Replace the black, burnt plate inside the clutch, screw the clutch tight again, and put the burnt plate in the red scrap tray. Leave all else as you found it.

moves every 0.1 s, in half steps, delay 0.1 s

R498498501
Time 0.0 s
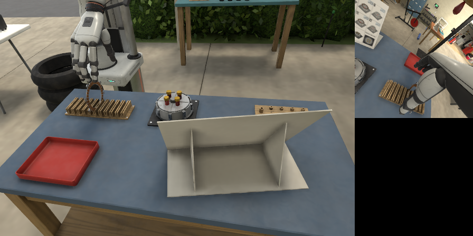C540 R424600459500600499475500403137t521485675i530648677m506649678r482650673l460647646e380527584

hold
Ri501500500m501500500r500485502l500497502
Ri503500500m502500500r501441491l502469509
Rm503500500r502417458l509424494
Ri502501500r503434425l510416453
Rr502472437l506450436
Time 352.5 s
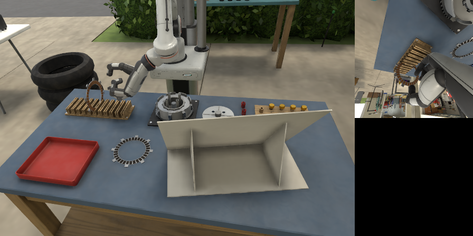C540 R420620464402500519492592462022t524536654i524597657m508562606r486557594l470556585e485521540

R495502503
hold
hold
R486500506
R471500512500502500500
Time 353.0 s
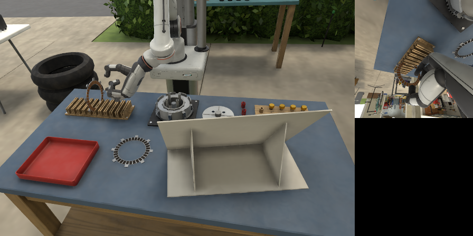C540 R418621465402500519493592462022t524536654i524597657m508562606r486557594l470556585e484521540

R464500516
R464500514
R462500514499502502500
R464498510
R469498507
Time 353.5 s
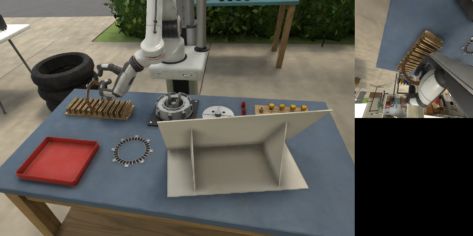C540 R408621468402499521491592463022t524536654i524597657m508562606r486557594l470556585e482521541

R475498507
R486500504
hold
hold
Rt500502500i500497499
Rt501505500i501494499
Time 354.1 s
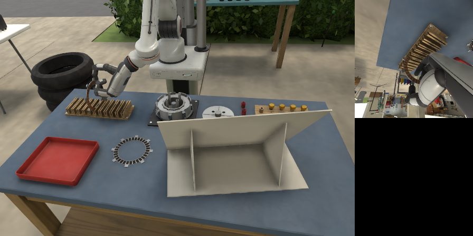C540 R403621469402499521491592463022t524536654i524597657m508562606r486557594l470556585e480521541

Ri501495500
Ri500495500
Ri500495500
Rt500501500i501495500
Rt500502500i501495500
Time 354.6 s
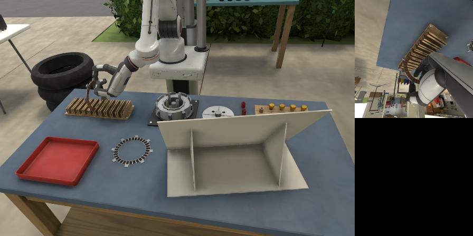C540 R403621469402499520491592463014t525541654i524591657m508561605r486557594l470556585e480521541

Rt500503500i501495500
Rt500504500i500495500
Rt500504500i500495500
Rt500500499i500498499
Rt500502498i500496497m500500498r500501498l500500498
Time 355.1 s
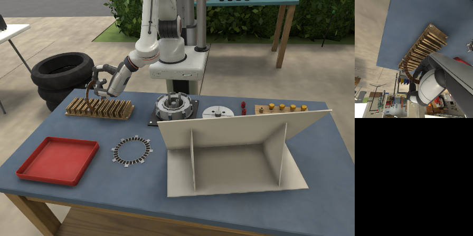C540 R403621469402499520491592463009t524544655i525586658m508561605r486557594l470556585e480521541

Rt501505497i501494496m501500495r500500496l501500496
Rt501506498r500500496
Rt501507498i501493497m500500495r500500496l501501496
Rm500500495r500500496l501501496
Rm500500496r500500496
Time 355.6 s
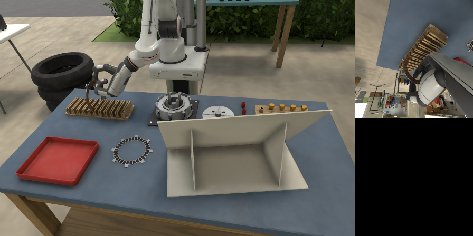C540 R403621469402499520491592463009t524543655i525585657m509561600r486557590l470556580e480521541

Rm500500496r500501496l500501497
Rm500500496r500501496l500501497
Rm500500496r499501496l500501497
Rm500501496r499501496l500501497
hold
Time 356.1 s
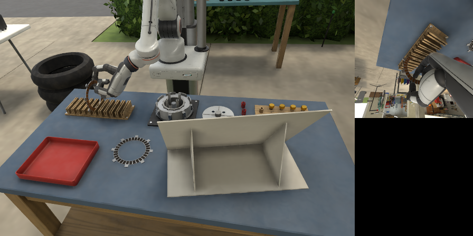C540 R403621469402499520491592463009t524543655i525585657m509562592r486558583l470558575e480521541

Rm500502498r500502498l500501498
R499498502t501508497i502491496
R499494502t501512495i502488494m500501500r500502499
R499492502
R499488502t501513495i502487494
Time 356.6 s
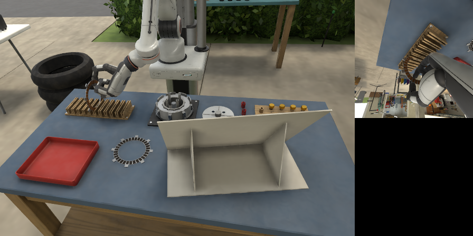C540 R403620469402499520491592463010t524543655i525585657m509564589r486560580l469559572e480521541

R499486502r499501500
R499480502
R499478502
R499472502
R500466500
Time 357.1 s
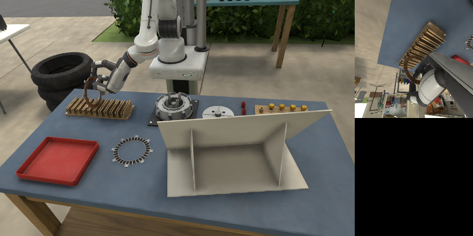C540 R403616469402499520492592463010t524543655i525585657m509564590r485561580l469559572e480520544

R502456501
R503450503499502498500
R520454502492506493500
R540464500487512488500
R551480497482516482500
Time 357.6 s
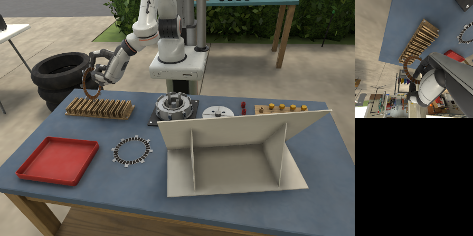C540 R408604469403506524495591458010t524543655i525585657m509564590r485561580l469559572e482518552

R554494495479518479500
R552502499479520479500
R552504499480520477500
R552504499478520477500
R551506499478520477500
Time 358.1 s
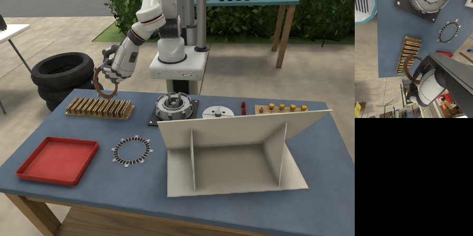C540 R422605469411528535503582443010t524543655i525585658m509564590r485561580l469559572e483517555

R551504499478518477500
R552504499478520477500
R552504501478520477500
R550506501478520477500
R549506503478520477500
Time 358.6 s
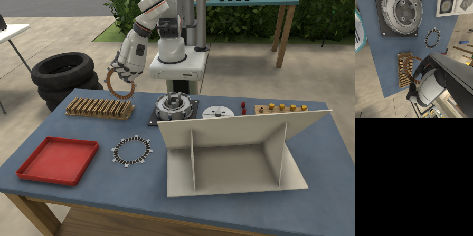C540 R437608468425552541507567426010t524544655i525585658m509564590r485561580l469559572e484516560

R549508503478518477500
R549506503478518477500
R549504503478518477500
R549506503478520475500
R549508504478520475500
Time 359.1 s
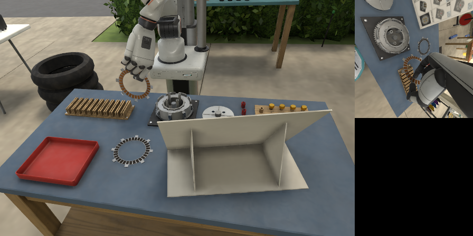C540 R452611468445574539506549413010t524544655i525585658m509564590r485561580l469559572e485515568

R549506504478518477500
R549506504478518477500
R549508504478518477500
R547508504478518477500
R549508504478520477500
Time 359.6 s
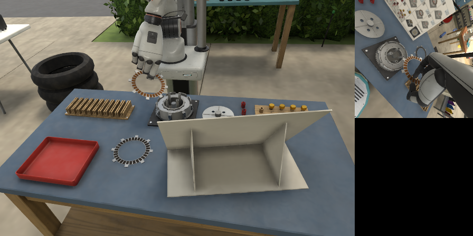C540 R466614467469590529498530405010t524544655i525585658m509564590r485561580l469559572e485515578

R548508506478520477500
R548510506478518477500
R548510506478518477500
R548514506478518477500
R546520506480516477500
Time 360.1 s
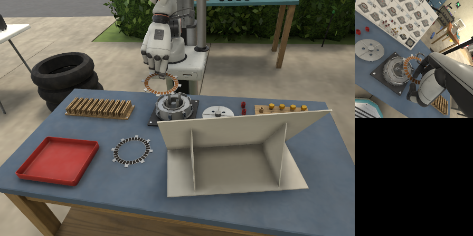C540 R481617467492599512485511402010t524544655i525585658m509564590r485561580l469559572e485517590

R541536504488510486500
R533550502
R521550500
R506540500
R499522502
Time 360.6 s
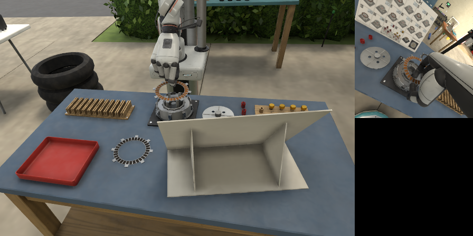C540 R491628467501600506480506402010t524544655i525585658m509564590r485561580l469559572e483517590

hold
hold
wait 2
R498500499
hold
R498500499
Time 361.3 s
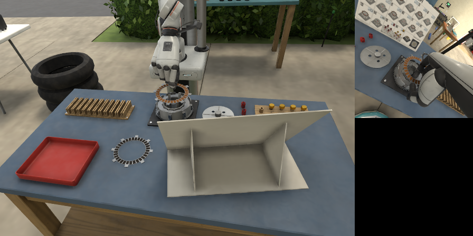C540 R491629467501600505480505402010t524544655i525585658m509564590r485561580l469559572e483517589

hold
hold
R499508498507498496500
R497518497513496491500
R497522497511496493500
R498520499
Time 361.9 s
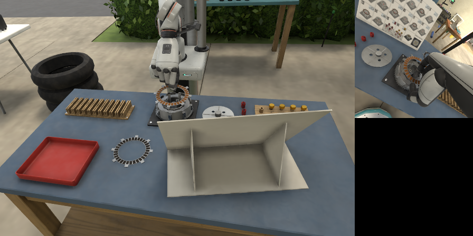C540 R490632467504599510482511402010t524544655i525585658m509564590r485561580l469559572e484516585

R500518500
R499518502
R499510502
hold
R498500501
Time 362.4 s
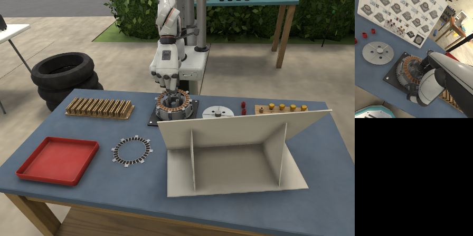C540 R491637467505599512483513402010t524544655i525585658m509564590r485561580l469559572e485516581

hold
hold
R499502502
R500506500
R500506500
R498506499
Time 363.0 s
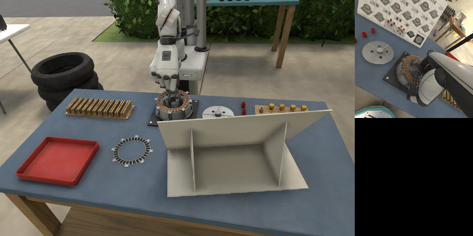C540 R490638467505599512483513402010t524544655i525585658m509564590r485561580l469559572e485516580

R498506501
R499508502
R499506502
R499506502
R498506501
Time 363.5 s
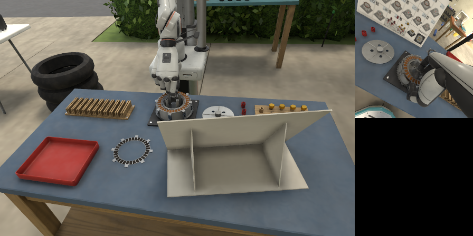C540 R490640467505599512483513402010t524543655i525585658m509564590r485561580l469559572e485516579

R500508500
R499498502
hold
hold
hold
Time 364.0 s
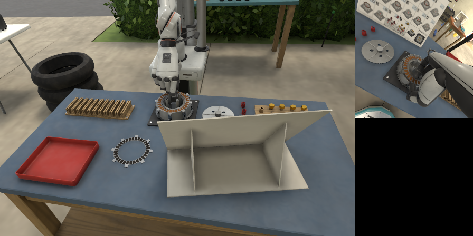C540 R490640467505599511483512402010t524543655i525585658m509564590r485561580l469559572e485516579

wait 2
Rt500508497i501492496
Rt500501499i500499499
Rt500499500i500501500
Rt500498500i500502500
Rt500497500i500503500
Rt500497500i499503500
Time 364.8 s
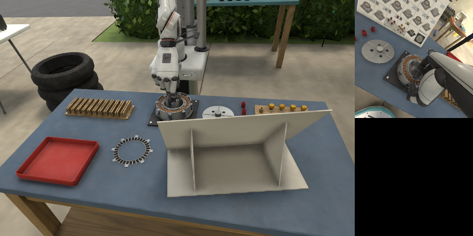C540 R490640467505599512483512402012t524542655i525586658m509564590r485561580l469559572e485516579

Rt500494500i499509500m500498504r500499502l501498503
Ri499508499m500497507r501495505l500498505
Rt500498500m500499514r500498508l501496505
Rm499500513r500499505l501498506
Rt500502500m499502512r500500503l501500505
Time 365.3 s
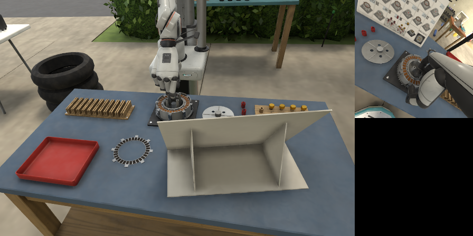C540 R490640467505599511483512402021t524536655i524596657m509561601r486557587l469556578e485516579

Rm499502508r500500503l501500505
Rr500500503l500500503
R500502500m500501503r500500503l500500503
R500496500r500500503
R500478500r500500503
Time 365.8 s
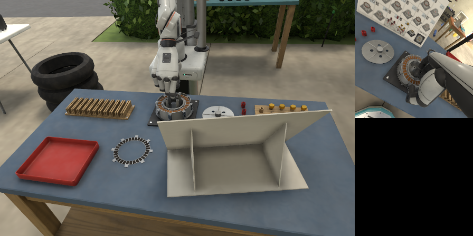C540 R490640467505599511483512402020t524538655i524597657m508562610r486557591l469556584e485516579

R498456499m500501498
R498442501m500500496
R499440502m500499497
R500446500m500499497
R500464500
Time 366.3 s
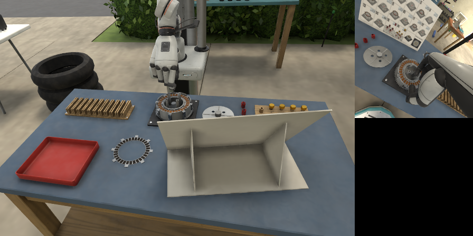C540 R490627467505599511483512402020t524538655i524596657m509562608r486557594l469556585e484516586

hold
hold
hold
hold
R498498501t500499500i500500501
Rt500493508i498509511
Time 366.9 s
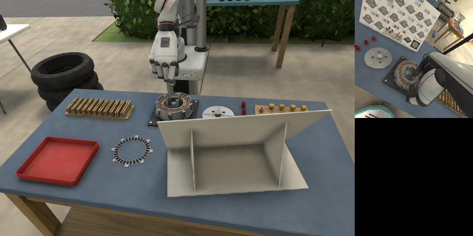C540 R491624467505599512483513402020t524538655i524596657m509562606r486557594l469556585e484517588

Rt500476519i497528520
Rt500460520i497538517
Rt500457509i500537506
Rt497472500i501519500
Rt497488498i501509498
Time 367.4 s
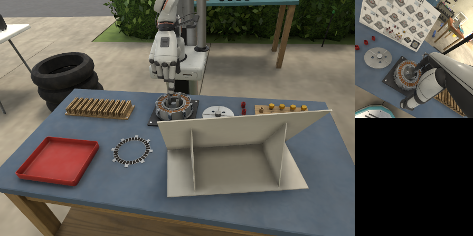C540 R490624467505599512483513402091t524491676i521644677m509562606r486557594l469556585e484517588

hold
hold
R515500492t500507502i500492502
R532500483498500501500t500513502i500486502
R550502473t500515501i500484501
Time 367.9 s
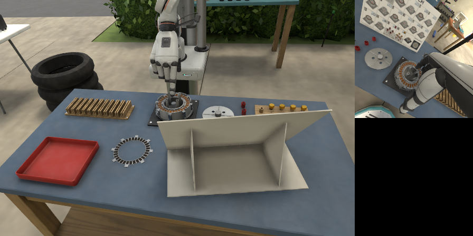C540 R492624466505599512483512402093t521489676i521642678m509562606r486557594l469556585e484517587

R562504469496502501500t500510500i500489500
R574506462493502502500t500508499i500489500
R584510459491500501500t500510500i500488500
R584518457491500501500t500511500i500489500
R584526457491502501500t500511500i500489500
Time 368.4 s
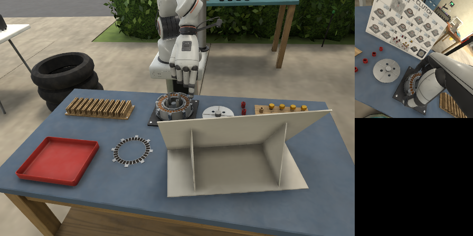C540 R512626455502600507482507402062t521508677i521620678m509562606r486557594l469556585e484515575

R584530459491502501500t500510500i500488500
R576532463491500501500t500510500i500488500
R562536469494500500500t500510500i500488500
R547540477494500498500t500510500i500487500
R522538488t500510500i500494500
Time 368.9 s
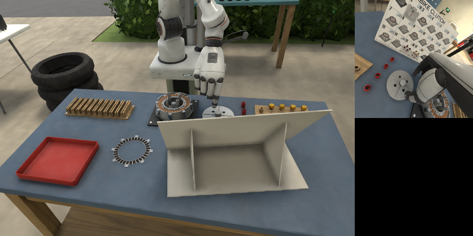C540 R532635444499600502480501402036t521525677i522601678m509562606r486557594l469556585e493517557

R505534497t500511500i500495500
R495520503t500501499i500496499
Rt501505499i501490498m500500497r500500498l501500498
R498496501t500504500i499499500m500501500r499500500l501500500
Rt500503501m500500501r500500501
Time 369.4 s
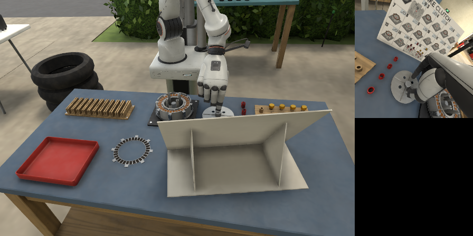C540 R534641443500600500481500402020t522535676i522590677m509562604r486557593l470556584e496518552

Rt499499500i499502500r500500501
Rt500501500i500501500
Rt500502500
R495498503
hold
hold
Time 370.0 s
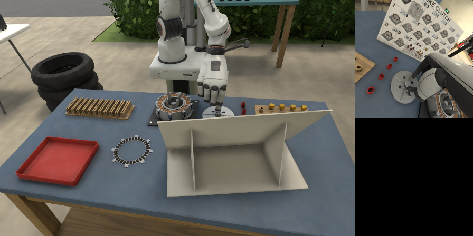C540 R534641443500600500481500402018t522538677i522594678m509562606r486557594l470556585e496518552

hold
R500508500
R498518499
R498524499
R498524499
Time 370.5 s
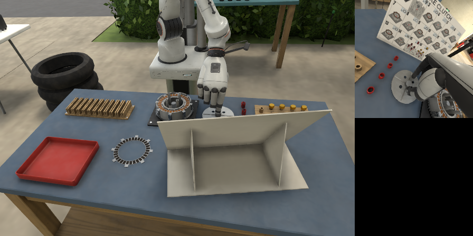C540 R534644442500600500481500402018t522539677i522594678m509562606r486557594l470556585e496519551

R498524501
R498520501
hold
R499502502
hold
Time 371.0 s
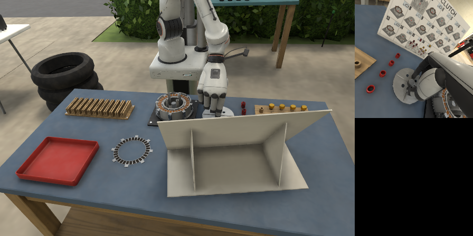C540 R534649442500600500481500402018t522539677i522594678m509562606r486557594l470556585e498520547

Rt500503500i500498500
Rt500505500i500495500
Rt500505500
Rt500505500i500495500
Rt499505500i500495500
Rt499500500i500495500
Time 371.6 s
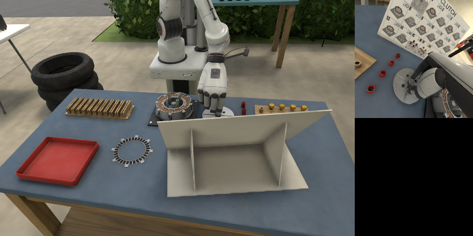C540 R534649442500600500481500402010t522544677i522589678m509562606r486557594l470556585e498520547

Rt500504499i500496499m500500499
Rt501512496i502489496m500500496r500500496l500500497
Rt502520494i503483494m500499495l501500496
Rt502521493i503481493m500500495r500500496
Rm500500495r500500496l501501496
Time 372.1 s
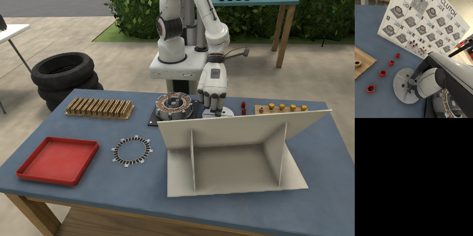C540 R534649442500600500480500402007t522546676i523586678m509561601r486557590l470556581e498520547

Rm500500496r500500496
Rm500500496r500501496l500501497
Rm500500496r500501496l500501497
Rm500500496r500501496l500501497
Rm500500496r500501496l500501497
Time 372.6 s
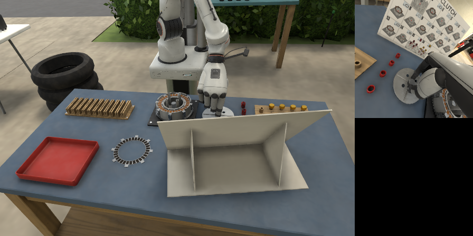C540 R534649442500600500481500402007t522546676i522586678m509562594r486558584l470558576e498520547

Rm500501496l500501497
R498494501r499502498
R498482501m500502498
R498468501
R499448502r500502499l500501499
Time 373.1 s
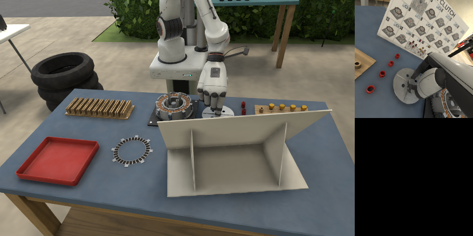C540 R534647442500600500480500402008t522546676i522587678m509564589r486560580l469559573e497520548

R499430502
R498416501
R494410500
R473420506
R449436510
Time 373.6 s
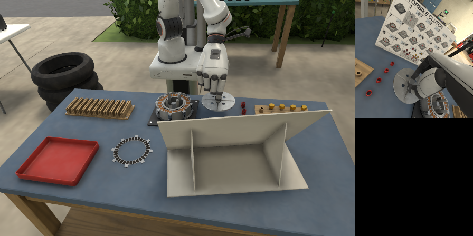C540 R533628442500600499481500402008t522546676i522587678m509564589r486561579l469560572e493517557

R426464515
R416486516
R409496518
R409498516
R409498516
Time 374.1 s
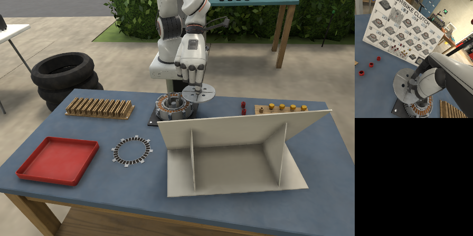C540 R512621447501600500481500402008t522546676i522587678m509564589r486561579l469560572e486515570

R409498518
R413498517
R424502515
R451514510
R473524506
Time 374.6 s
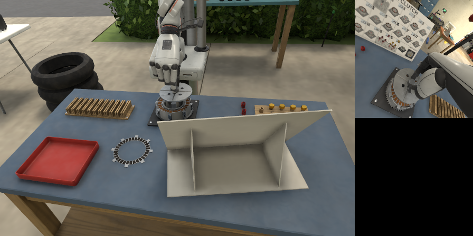C540 R490622451501600500481500402008t522546676i522587678m509564589r486561579l469560572e484515578

R491518503
R498506501
hold
hold
hold
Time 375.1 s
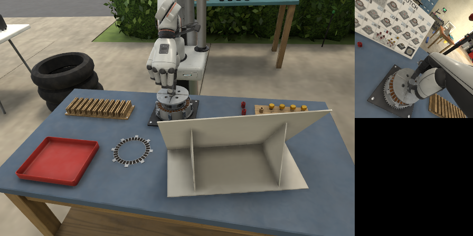C540 R488626451500600500481500402008t522546676i522587678m509564589r486561579l469560572e485515577

hold
hold
hold
R501498502
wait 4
R498500501
R498504501
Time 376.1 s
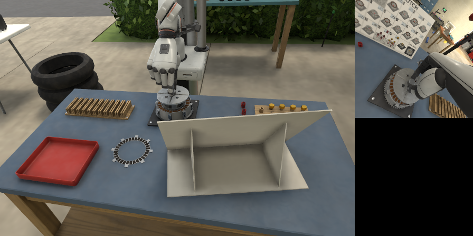C540 R488626452500600500481500402008t522546676i522587678m509564589r486561579l469560572e485515578

R499508502
R499508502
R500508500
R500508500
R499508502
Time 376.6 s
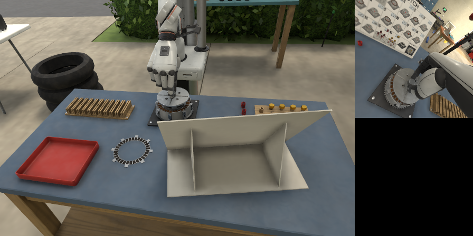C540 R488628452500600500480500402008t522546676i522587678m509564589r486561579l469560572e485515576

R499508502
R498508501
R499508502
R499508502
R499510502
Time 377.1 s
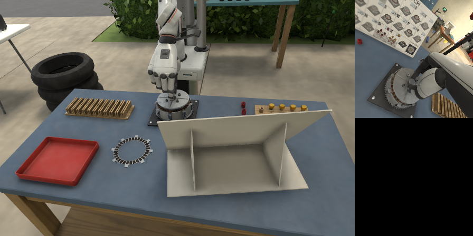C540 R488631451500600500480500402008t522546676i522587678m509564589r486561579l469560572e485515575

R498510501
R498508501
R499506502
R499508502
R500508500
